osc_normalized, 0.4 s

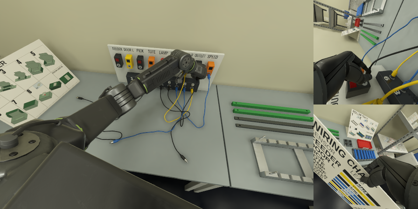R 288 -727 1273, -16 11 -98, 83 -52 -19, 0, tips 13 33 104, 18 43 105, 5 43 104, -11 41 101, -23 41 92. L 687 40 1029, 53 9 -85, -18 98 -1, 2, tips 13 -29 104, 13 -50 105, 6 -38 52, -9 -36 47, -18 -35 43. Base. Head 23 54. Camera 120 25 1532, 53 23 -81, 39 -92 0

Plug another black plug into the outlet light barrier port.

[0.000, 0.000, 0.000, 0.000, 0.000, 0.000, 1.00, 0.000, 0.000, 0.000, 0.000, 0.000, 0.000, 0.000, 0.000, 0.000, 0.000, 0.000, 0.000, 0.000, 0.000, 0.000, 0.026, -0.001, 0.007, 0.000, 0.000, 0.000, 1.00, -0.010, -0.003, -0.005, 0.000, 0.000, 0.000, 0.000, 0.000, 0.000, 0.000, 0.000, 0.000, 0.000, 0.000, 0.000, 0.000, 0.000, 0.000, 0.000, 0.000]
